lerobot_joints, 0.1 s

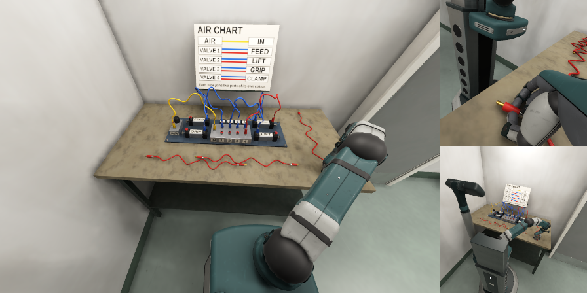R joints 45 56 63 105 -138, 375 -363 845, -45 -12 -88, -22 98 -2, 0, tips 17 36 104, 19 58 106, 6 44 70. Torso joints 524. Base. Head 0 49. Camera 18 172 1473, 66 0 -75, -1 -100 0
{"j1.pos": 45.0, "j2.pos": 56.2, "j3.pos": 62.9, "j4.pos": 104.8, "j5.pos": -137.7, "grip.pos": 0, "thumb_x.pos": 17.2, "thumb_y.pos": 36.2, "thumb_z.pos": 104.3, "index_x.pos": 18.8, "index_y.pos": 58.1, "index_z.pos": 106.4, "middle_x.pos": 6.1, "middle_y.pos": 43.9, "middle_z.pos": 70.1, "t1.pos": 523.9, "forward.pos": 0.0, "left.pos": 0.0, "turn_left.pos": 0.0, "pan.pos": -0.4, "tilt.pos": 48.6}

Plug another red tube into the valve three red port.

{"j1.pos": 44.9, "j2.pos": 56.2, "j3.pos": 63.1, "j4.pos": 104.6, "j5.pos": -137.7, "grip.pos": 0, "thumb_x.pos": 20.7, "thumb_y.pos": 54.8, "thumb_z.pos": 94.0, "index_x.pos": 22.8, "index_y.pos": 38.1, "index_z.pos": 94.4, "middle_x.pos": 6.1, "middle_y.pos": 43.9, "middle_z.pos": 67.1, "t1.pos": 523.8, "forward.pos": 0.0, "left.pos": 0.0, "turn_left.pos": 0.0, "pan.pos": -0.5, "tilt.pos": 48.6}
